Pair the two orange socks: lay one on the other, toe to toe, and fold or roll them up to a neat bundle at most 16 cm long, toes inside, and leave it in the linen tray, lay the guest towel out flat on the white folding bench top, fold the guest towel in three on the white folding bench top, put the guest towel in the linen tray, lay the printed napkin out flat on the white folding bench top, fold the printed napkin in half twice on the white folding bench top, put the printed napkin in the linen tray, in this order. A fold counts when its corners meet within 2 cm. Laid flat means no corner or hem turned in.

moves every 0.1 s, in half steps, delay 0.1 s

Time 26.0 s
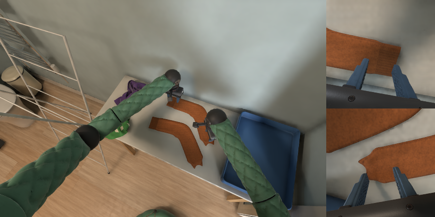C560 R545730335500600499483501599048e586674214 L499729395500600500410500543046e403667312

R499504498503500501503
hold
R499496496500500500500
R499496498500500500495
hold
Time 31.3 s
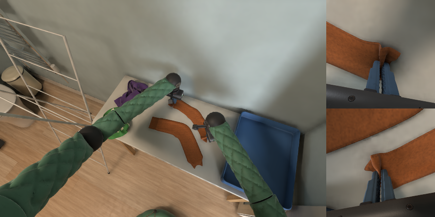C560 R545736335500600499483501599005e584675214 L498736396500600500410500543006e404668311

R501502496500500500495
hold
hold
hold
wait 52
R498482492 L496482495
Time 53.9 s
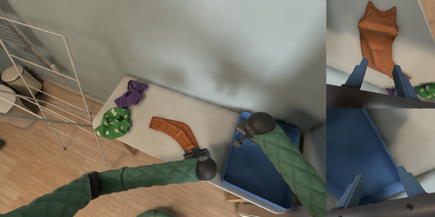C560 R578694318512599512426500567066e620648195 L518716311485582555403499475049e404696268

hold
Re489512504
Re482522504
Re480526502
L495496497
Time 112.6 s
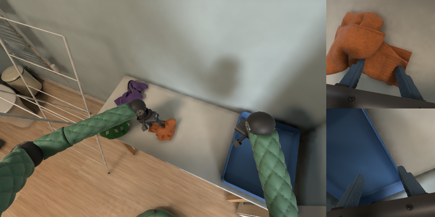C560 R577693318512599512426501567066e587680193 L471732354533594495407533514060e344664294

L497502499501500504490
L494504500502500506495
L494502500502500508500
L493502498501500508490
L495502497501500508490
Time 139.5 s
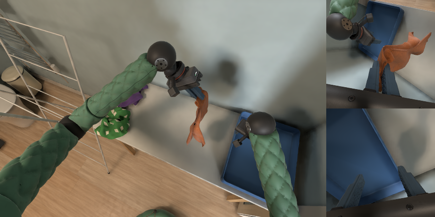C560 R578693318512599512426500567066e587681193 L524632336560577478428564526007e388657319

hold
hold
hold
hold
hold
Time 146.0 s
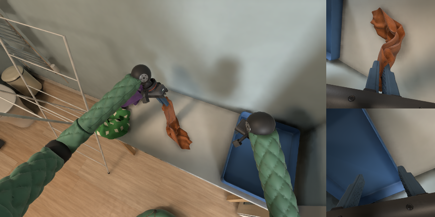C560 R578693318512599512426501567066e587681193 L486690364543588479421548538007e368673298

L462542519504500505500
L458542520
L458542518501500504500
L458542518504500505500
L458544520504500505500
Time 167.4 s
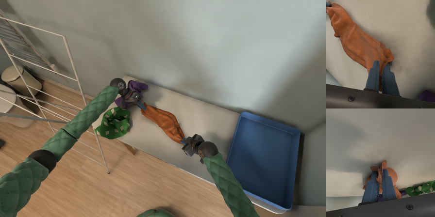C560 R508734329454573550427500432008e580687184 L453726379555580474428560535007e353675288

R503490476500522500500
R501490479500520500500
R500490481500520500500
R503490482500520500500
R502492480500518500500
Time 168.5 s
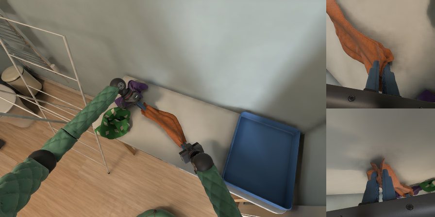C560 R508732323467573560413501451007e572693172 L452726379555580474428560535007e353675288

R501498497
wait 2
R498488501489500493500 L501498483501494504500
R497480505479500488500 L500500473502486506500
R494474508475500487500 L500500473502484506500
R493474511472500486500 L499500479502484506500
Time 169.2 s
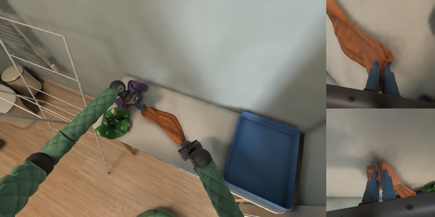C560 R508729324472582551413501451007e571692180 L452727375554582479424557529007e350676283

R492474515474500485500
R494474519474500485500
R490478522474500485500
R489482525474500485500
R485484526474500485500
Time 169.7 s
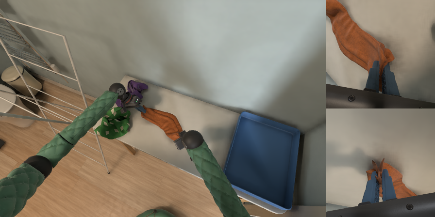C560 R505724330484594530413500451007e568689200 L452727375553583482422556527007e349676282

R484484528474500485500
R485486530474500485500
R485490530474500485500
R485494530474498485500
R483496531476498485500
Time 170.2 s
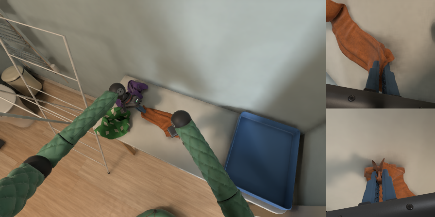C560 R501722338497600506413500450007e560683223 L452727374553583482422556527007e349676282

R482500529476500485500
R483504526476500485500
R485506524474500485500
R486508521474500485500
R487510519476500485500
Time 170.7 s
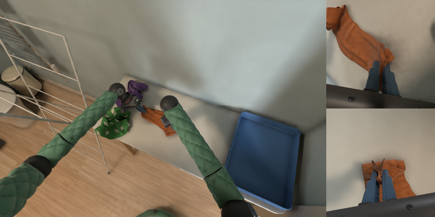C560 R497724346511598483414500450007e548675243 L452727374553583482422556527007e349676282

R487514517476500485500
R489518512474500485500
R492518509477500487500
R496522506476500485500
R499520503477500487500
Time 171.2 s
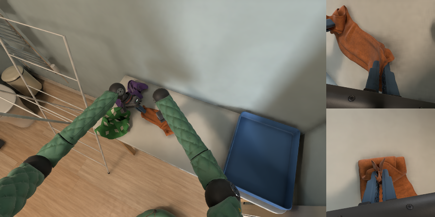C560 R494730350524589461414501450007e535667257 L452727374553583482422556527007e349676282

R500510500487500492500
R501502497497498497500
hold
hold
R493500504503498501500
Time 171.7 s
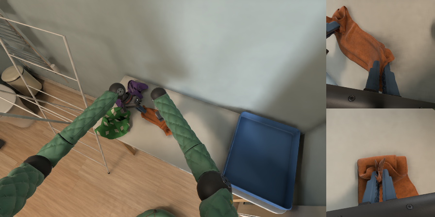C560 R494731350527585455414501449008e531664260 L452727374553583482422556527007e349676282

R485500513503496501500
R481498519503494503500
R485496518503492503500
R488494514505492503500
R491496511505492503500
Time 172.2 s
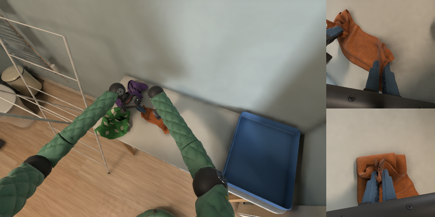C560 R490731355528587459417500444008e527662264 L452727375553583482422556527007e349676282

R494498508505494503500
R496498506503494501505
hold
R499498498503498501504
hold
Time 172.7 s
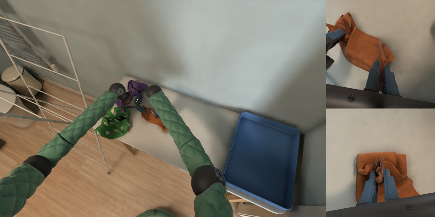C560 R489731357529588462420501440016e526661264 L452727374553583482422556527007e349676282

R501496496500500500508
hold
R501496497500500500508
hold
R501496497500500500507
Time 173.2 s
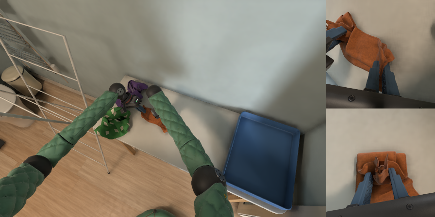C560 R489731357529588462420501440032e526661264 L452727374553583482422556527007e349676282

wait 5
R501496496
hold
hold
hold
hold
R495492504503500503500
R489486510506500504500
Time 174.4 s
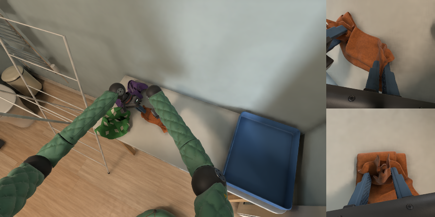C560 R488731357528588462420500440039e526661264 L452727374553583482422556527007e349676282

R487478513508500504500
R490472509508500504500
R496468506506500504500
R501468502506500504500
R503462497513502508500
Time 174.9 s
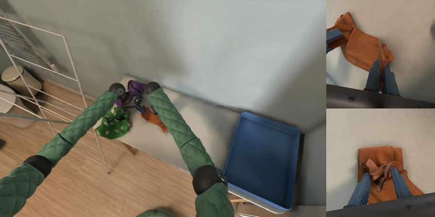C560 R486724360525591468420501440039e528661264 L452727374553583482422556527007e349676282

R508456491520506515500
R517450482525508517500
R527446474524508515500
R532452470522508516500
R537458471522508516504
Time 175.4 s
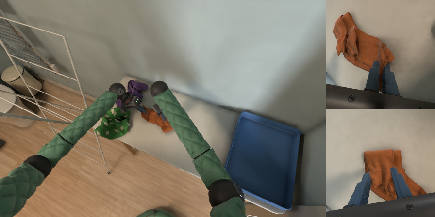C560 R491712356510599486416501446039e544670251 L452727374553583482422556527007e349676282

R540468468518514511500
R543474465515520506508
R546478462509522503500
R554480459509522503504
R560480457511522503500
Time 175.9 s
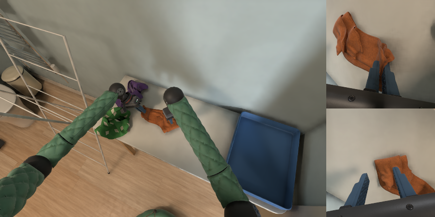C560 R503706347503600499408502461051e555677236 L452727374553583482422556527007e349676282

R565480455511524503504
R569480452511524503500e543514446
R569482452511522503503
R575484452511522503500
R575486454509522503504
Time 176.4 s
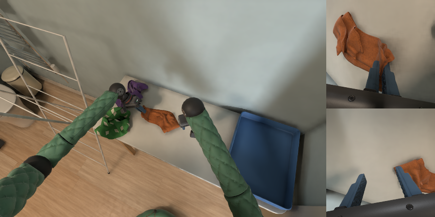C560 R521701335501600510402503481058e568682218 L452727374553583482422556527007e349676282

R582488450509524503500
R588488446511524503504
R589492444511522503500
R586496447511520503500
R556498465507514502500
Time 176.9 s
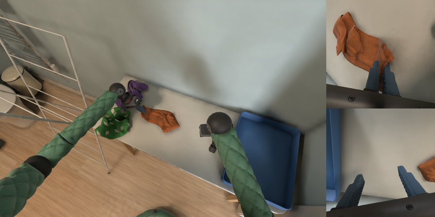C560 R544699322501598519400501502066e578685197 L452727374553583482422556527007e349676282

hold
hold
hold
hold
hold
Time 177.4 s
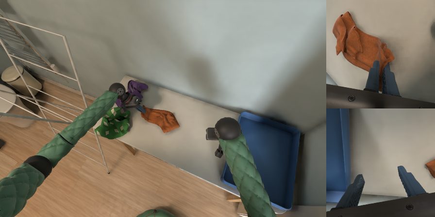C560 R546699321502598520400501505066e579685195 L452727375553583482422556527007e349676282

R470502523500494500503
R436508550500490500500
R416512565498488501495
R414514564497488499500
R416512559499488498500
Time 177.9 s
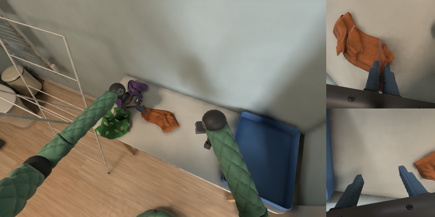C560 R530702333500598518400501497064e570685209 L452727375553583482422556527007e349676282

R421510555500488500500
R428512549501488502500
R435516546500488500500
R435516546500488500500
R437512546500488500497
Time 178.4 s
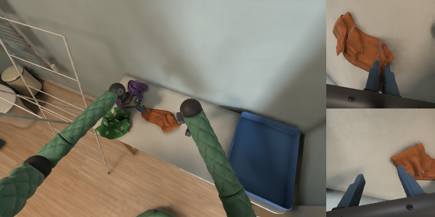C560 R511707348499598518401501485064e558683224 L452727374553583482422556527007e349676282

R442514542498488501500
R449518538498488501496
R454516532500488500500
R456518527500488500500
R463516523500488500500
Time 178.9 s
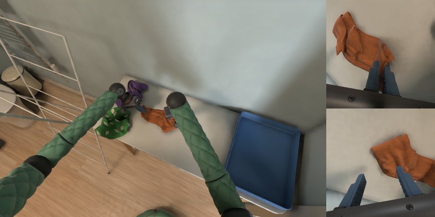C560 R497712358497599515403501475060e549680235 L452727374553583482422556527007e349676282

R471516522500488500500
R478520518500488500500
R483524514500490500503
R487522513500494500500
R489522512
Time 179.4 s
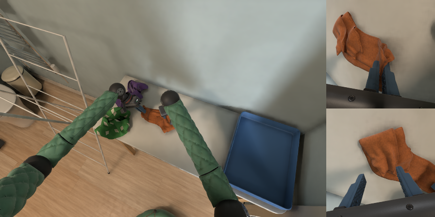C560 R491719364496599514406501466063e544678240 L452727374553583482422556527007e349676282

R492526509501500502495
R492530507
R491534505
R491532505
R493530504
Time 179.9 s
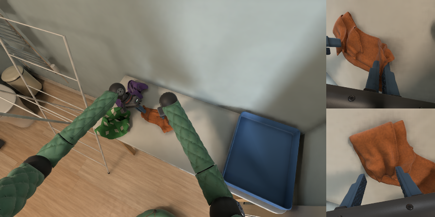C560 R488728366495599514406500466058e541679241 L452727374553583482422556527007e349676282

R495524504
R499516503
R500508500
hold
hold
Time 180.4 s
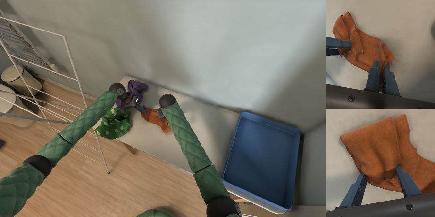C560 R488732367495599514406500466058e539679242 L452727374553583482422556527007e349676282

R501496497500500500490
R499498498500500500490
R499498498500500500492
hold
R501496497500500500490
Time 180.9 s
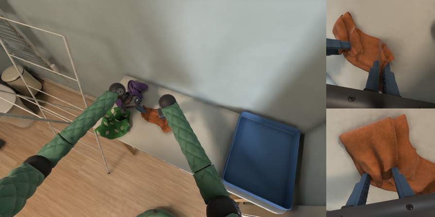C560 R487732367495599514406500466044e539679242 L452727374553583482422556527007e349676282

hold
hold
hold
R501496497502500499490
hold
R501496497500500500497
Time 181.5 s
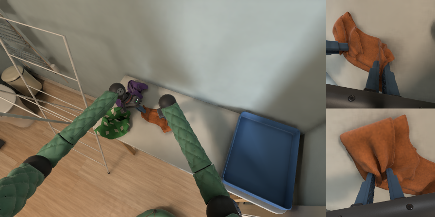C560 R488732367496599515406501466024e539679242 L452727374553583482422556527007e349676282

hold
hold
R501498496500500500490
hold
R501496497
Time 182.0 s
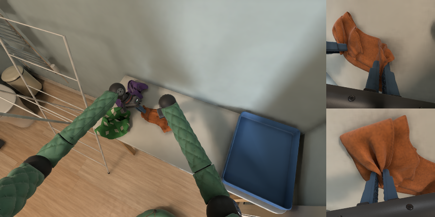C560 R488732367496599514406501466011e539679242 L452727374553583482422556527007e349676282

hold
R501496497500500500495
R501498497500500500495
hold
R499496498
hold
R501496497500500500490
hold
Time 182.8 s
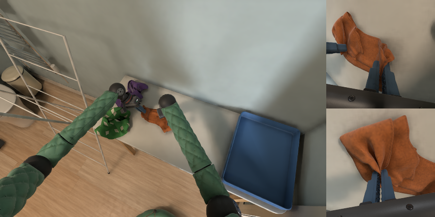C560 R488732367496599514406501466005e539679242 L452727374553583482422556527007e349676282

hold
hold
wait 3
R492492494
R485488492
R481488494
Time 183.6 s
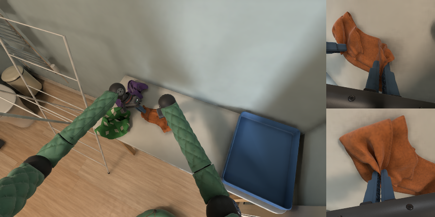C560 R486731367496599514406501466005e538679242 L452727374553583482422556527007e349676282

R482490497
R480492498
R480492498500498500500
R482496497497490497500
R485498499492482494500
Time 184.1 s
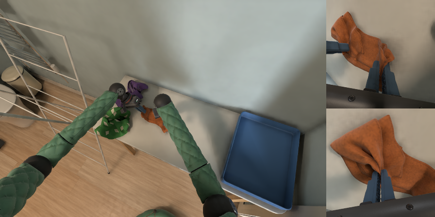C560 R481730367496599513407501463005e535678244 L452727374553583482422556527007e349676282

R485500499488478496500
R483500499488478496500
R483502499487478494500
R485500499489478493500
R492500496492486496500
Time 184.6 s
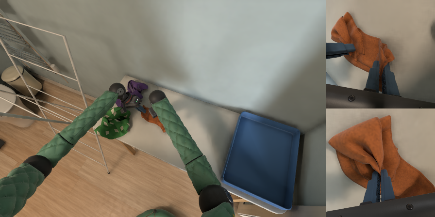C560 R476732367500600502417501445004e531672252 L452727374553583482422556527007e349676282

R499498496
hold
hold
R499496498502500499514
R499498498502500499505
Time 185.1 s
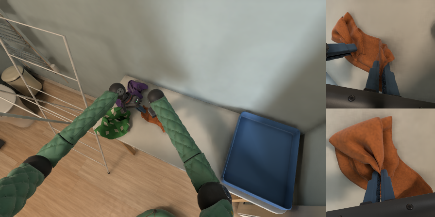C560 R476732367501600500418501443004e531672252 L452727374553583482422556527007e349676282

R499498498500500500511
R501498497
R501498497
hold
R501498496500500500508
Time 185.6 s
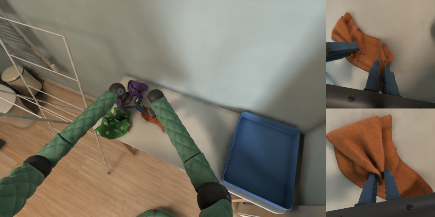C560 R476732367501600500418501443015e531672252 L452727374553583482422556527007e349676282

hold
R501498497500500500508
hold
R502498499501500502508
R500498500
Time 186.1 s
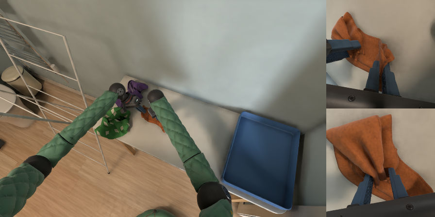C560 R476733367500600500418500443039e531672252 L452727374553583482422556527007e349676282

R499500498
hold
hold
hold
R503486497
R503474497
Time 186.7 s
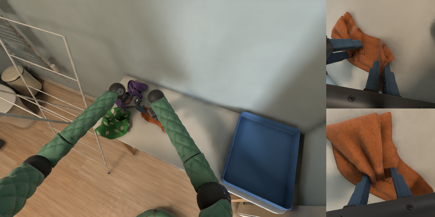C560 R476733367500600500418500443040e531672252 L452727374553583482422556527007e349676282

R503468497e503484516
R503464495
R506462494
R508460491
R518452484504506501500
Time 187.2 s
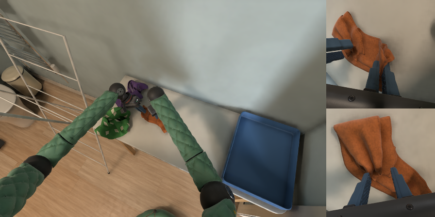C560 R477725367500600501418500443039e534671253 L452727374553583482422556527007e349676282

R532444475507510502500
R551442464508512504500
R566440457508514506500
R575446452508514506500
R574456450506514504504
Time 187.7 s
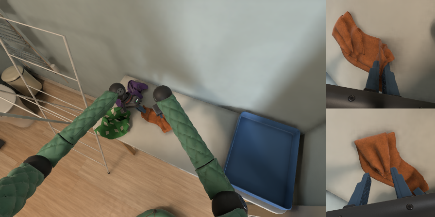C560 R489710359497600507412501452039e548676241 L452727374553583482422556527007e349676282

R573468453505516503500
R569480454503518501507
R567484455503518501500
R567484453503520501503
R567486453504520501500
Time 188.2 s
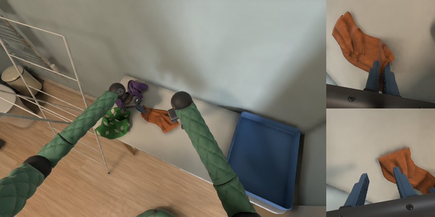C560 R508704347497599512406501466051e561681227 L452727374553583482422556527007e349676282

R569486452504518501504
R570486452503518501500
R572486451502520499504
R570488452504520499500
R567490455504518501504
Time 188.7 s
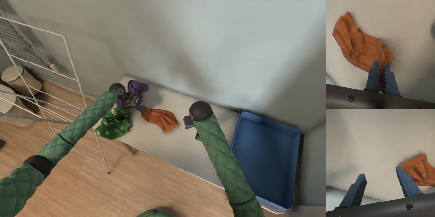C560 R526700335499599516401501484059e570684211 L452727374553583482422556527007e349676282

R568488457504518501500
R567488455503520501503
R569490452503520501500
R563494454503518501500
R541496470502512499500
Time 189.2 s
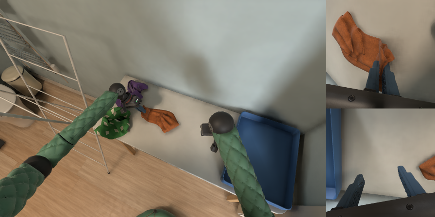C560 R544698323501598519400500501066e578685196 L452727374553583482422556527007e349676282

R515498487
hold
hold
hold
hold
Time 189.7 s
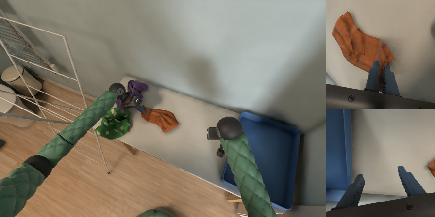C560 R547698321502598520400501505066e578685195 L452727375553583482422556527007e349676282

L504474494502500506500
L508454493504500511500
L513448494506502513500
L516454492504502513500
L521454493504502513500
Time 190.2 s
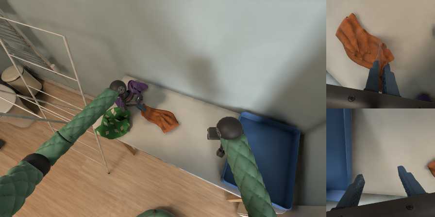C560 R547698321502598520400501505066e579685195 L454719374547587484418550529007e348673286

L527454491504502513500
L534456487508508516500
L543456484508516518500
L551454483509518520500
L558456483509518520500
